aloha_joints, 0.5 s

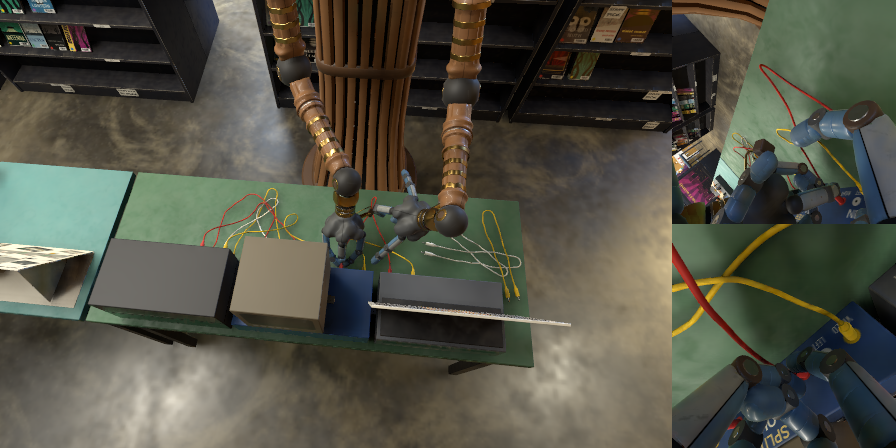R joints -12 6 -17 84 -16 -61 35, 677 -16 837, 54 -1 -84, 84 -1 54, 0, tips 0 16 154, 10 7 177, 0 -24 111, -10 7 178. L joints 26 16 -32 81 45 -112 -85, 548 114 918, -37 -52 -77, 4 82 -58, 26, tips 0 22 163, 146 0 157, 0 -23 163, -144 0 159. Torso joints 588. Base. Camera 1102 41 2061, -41 -7 -91, -10 99 -3
[0.457, 0.285, -0.553, 1.406, 0.790, -1.956, -1.492, 0.13, 0.000, 0.022, 0.163, 0.146, 0.000, 0.157, 0.000, -0.023, 0.163, -0.144, 0.000, 0.159, -0.209, 0.098, -0.297, 1.462, -0.287, -1.065, 0.606, 0.00, 0.000, 0.016, 0.154, 0.010, 0.007, 0.177, 0.000, -0.024, 0.111, -0.010, 0.007, 0.178, 0.588, 0.000, 0.000, 0.000]

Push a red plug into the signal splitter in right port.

[0.456, 0.287, -0.553, 1.402, 0.791, -1.954, -1.492, 0.13, 0.000, 0.022, 0.163, 0.147, 0.000, 0.157, 0.000, -0.023, 0.163, -0.147, 0.000, 0.157, -0.210, 0.095, -0.298, 1.467, -0.288, -1.068, 0.606, 0.00, 0.000, 0.019, 0.153, 0.020, 0.004, 0.178, 0.000, -0.026, 0.113, -0.020, 0.005, 0.179, 0.588, 0.000, 0.000, 0.000]
